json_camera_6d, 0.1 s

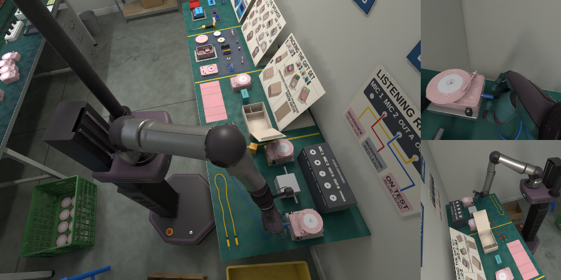R 301 347 863, 58 41 70, -2 87 -49, 15, tips 17 26 106, 17 68 108, 6 44 75, -10 41 65, -22 39 59. Base. Camera 997, -11 -49 -87
{"arm": {"position": [0.301, 0.347, 0.863], "rotation": [0.813, -0.271, -0.516, -0.019, 0.872, -0.488], "gripper": 0.015, "thumb": [0.017, 0.026, 0.106], "index": [0.017, 0.068, 0.108], "middle": [0.006, 0.044, 0.075], "ring": [-0.010, 0.041, 0.065], "little": [-0.022, 0.039, 0.059]}, "base": [0.000, 0.000, 0.000]}

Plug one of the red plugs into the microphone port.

{"arm": {"position": [0.300, 0.346, 0.861], "rotation": [0.813, -0.269, -0.516, -0.020, 0.873, -0.487], "gripper": 0.015, "thumb": [0.017, 0.026, 0.106], "index": [0.017, 0.068, 0.108], "middle": [0.006, 0.044, 0.075], "ring": [-0.010, 0.040, 0.066], "little": [-0.021, 0.039, 0.060]}, "base": [0.000, 0.000, 0.000]}
